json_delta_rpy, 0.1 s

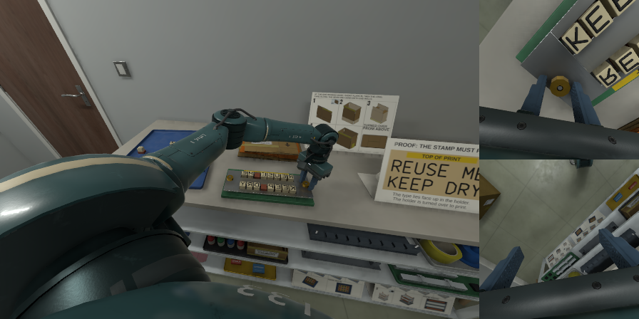R 306 -329 1148, 0 0 -100, 0 100 0, 110. L 584 176 914, 0 0 -100, 35 94 0, 36. Base. Head 44 38. Camera 91 60 1369, 57 55 -61, 70 -72 0

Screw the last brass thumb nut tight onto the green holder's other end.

{"left": {"rotation": {"roll": 0.0, "pitch": 0.0, "yaw": 11.6}}}
